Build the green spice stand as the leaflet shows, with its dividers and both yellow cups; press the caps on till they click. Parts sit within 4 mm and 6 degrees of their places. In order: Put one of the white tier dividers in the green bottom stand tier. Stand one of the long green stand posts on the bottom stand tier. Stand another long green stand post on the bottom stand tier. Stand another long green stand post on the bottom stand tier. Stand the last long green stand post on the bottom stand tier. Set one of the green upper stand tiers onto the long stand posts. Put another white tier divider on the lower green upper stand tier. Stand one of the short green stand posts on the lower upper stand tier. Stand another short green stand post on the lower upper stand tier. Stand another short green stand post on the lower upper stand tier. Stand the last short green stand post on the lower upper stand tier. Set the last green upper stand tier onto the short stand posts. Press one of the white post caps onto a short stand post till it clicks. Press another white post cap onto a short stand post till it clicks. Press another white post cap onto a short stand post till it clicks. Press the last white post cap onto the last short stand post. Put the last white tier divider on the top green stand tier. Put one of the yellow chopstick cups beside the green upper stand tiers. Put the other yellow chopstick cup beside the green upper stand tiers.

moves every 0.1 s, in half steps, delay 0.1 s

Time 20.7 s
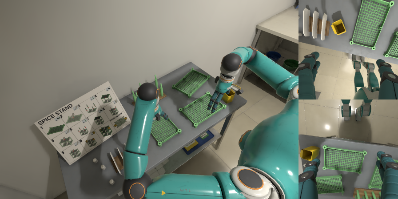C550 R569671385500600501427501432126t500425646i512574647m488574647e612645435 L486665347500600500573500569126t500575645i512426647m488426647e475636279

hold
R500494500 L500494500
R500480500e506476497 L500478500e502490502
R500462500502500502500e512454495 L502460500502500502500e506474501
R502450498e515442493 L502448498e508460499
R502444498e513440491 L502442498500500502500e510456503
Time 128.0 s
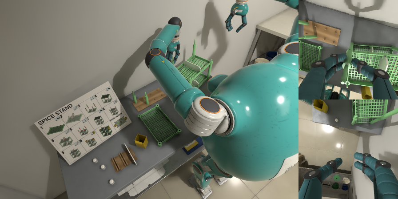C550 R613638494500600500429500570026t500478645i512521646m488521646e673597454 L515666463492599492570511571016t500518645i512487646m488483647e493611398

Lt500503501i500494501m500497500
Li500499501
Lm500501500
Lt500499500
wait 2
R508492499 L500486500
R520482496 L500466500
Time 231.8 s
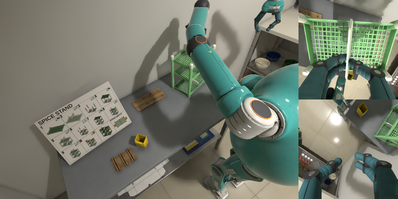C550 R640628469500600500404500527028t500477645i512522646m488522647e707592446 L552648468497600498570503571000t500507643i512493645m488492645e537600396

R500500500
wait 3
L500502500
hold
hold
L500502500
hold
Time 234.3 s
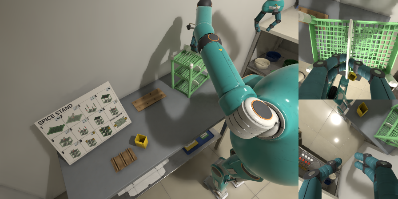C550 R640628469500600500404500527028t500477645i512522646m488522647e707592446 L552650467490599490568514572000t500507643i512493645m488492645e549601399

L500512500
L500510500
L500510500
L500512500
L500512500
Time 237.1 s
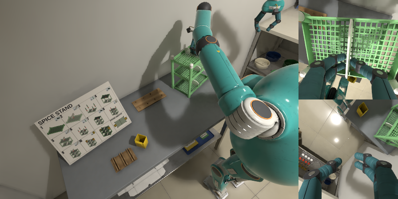C550 R640627469500600500404500527028t500477645i512522646m488522647e707592446 L552654467490599490569514571012t500515644i512486646m488486646e547603399

Lm500498501
Lm500498501
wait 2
L498486500
L498468496500502500500t500505500i500495500m500496500
L494450480500504500500t500513500i500487500m500487500
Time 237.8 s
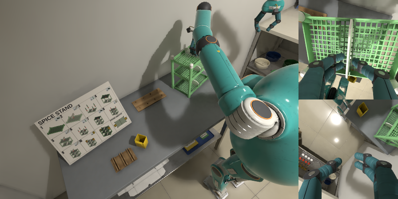C550 R640628469500600500404500527028t500477645i512522646m488522647e707592446 L551652467490599490569514571017t500517645i512484646m488483647e547601399

L486442459498506500500t500521500i500479500m500480500
L476450436498508498500t500523500i500477500m500477500
L471466422498512498500e396460443
L466480413498514496500e399464435
L461486405496516496500t500503500e407470428
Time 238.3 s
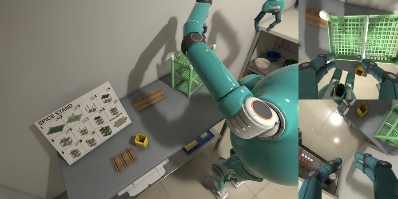C550 R640627469500600500404500527028t500477645i512522646m488522647e707592446 L546640452489599490574514565068t500543645i512458647m488458647e523591387

L455496404494520497500e414472424
L449504404494522497500e422480423
L445512409494522497500
L442516413493522495500
L440524417493524495500
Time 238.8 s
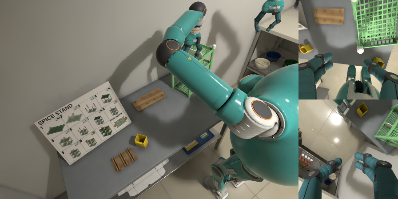C550 R640628469500600500404500527028t500477645i512522646m488522647e707592446 L534640429490599489585515551071t500545645i512457646m488457647e505587370

L438530421494526497500
L435536426494526497500
L433540430495526494500
L432544434495526494500e466518421
L430546436494526497500
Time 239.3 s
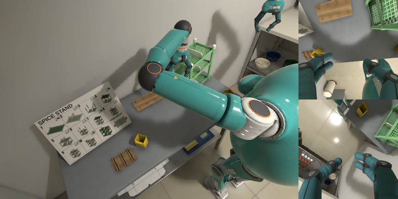C550 R640628469500600500404500527028t500477645i512522646m488522647e707592446 L515650406491599487596512526071t500545645i512457646m488457647e488593343

L430548438494528497500
L428550440495528494500
L428550440495526494500
L428550440496524496500
L428548442496524496500
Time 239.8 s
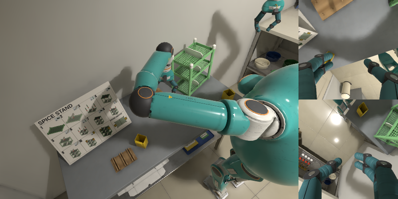C550 R640628469500600500404500527028t500477645i512522646m488522647e707592446 L495663389492598484600508500071t500545645i512457646m488457647e483599324

L428548440495526494500
L430548438495524494500
L432546436498522496500
L434546434498522496500
L435546432498522496500
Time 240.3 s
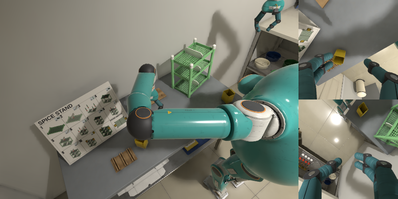C550 R640628469500600500404500527028t500477645i512522646m488522647e707592446 L475676372493598482597503478071t500545645i512457646m488457647e484602308

L442548433498518498500
L450550436498516498500
L466544455498512498500
L484536477
L495522492
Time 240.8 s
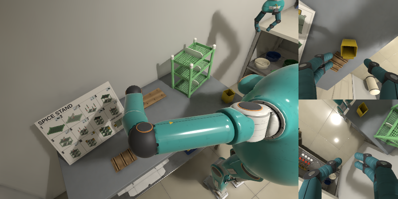C550 R640627468500600500404500527028t500477645i512522646m488522647e707592446 L462688357493598481593500464071t500545645i512457646m488456647e485604301

hold
L500500500
hold
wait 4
L500498500
hold
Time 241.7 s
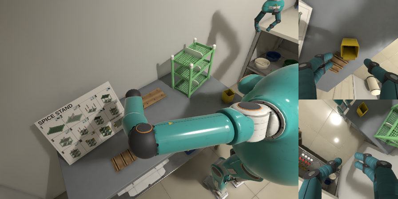C550 R640628469500600500404500527028t500477645i512522646m488522647e707592446 L462691356492598481593500464071t500545645i512457646m488456647e485605301

hold
L502510500
L502522498
L502536498
L502546496
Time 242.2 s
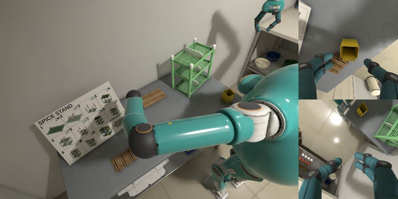C550 R640628469500600500404500527028t500477645i512522646m488522647e707592446 L462694356492598481593500464071t500545645i512457646m488456647e484606301

L502548498
L502546498t500496500i500504500m500504500e495512514
L502536500t500488500i500512500m500512500
L500524500t500488500i500512500
L502516498t500488500i500512500m500512500
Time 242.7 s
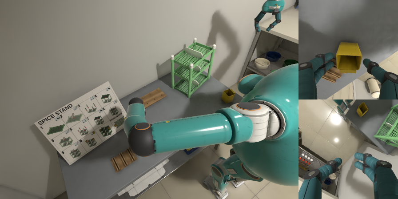C550 R640627469500600500404500527028t500477645i512522646m488522647e707591446 L462705355492598481593500463063t500541645i512460647m488460647e483609304

L500504500t500495500i500504500m500504500
Lt500488497i500508498m500509498
Lt500476493i500518496m500518495
Lt500467488i500525493m500526492
Lm500525493
Lt500467488i500526493m500527493
hold
Lm500527492
hold
L500498500
L500486502
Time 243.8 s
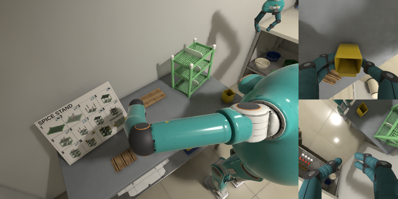C550 R640628469500600500404500527028t500477645i512522646m488522647e707592446 L463707355492598481593500463049t500533645i512467646m488467647e483610305

L505470508500496500500
L512458525502484502500
L520450540504472504500
L525452550506466503500
L527458550506464503500
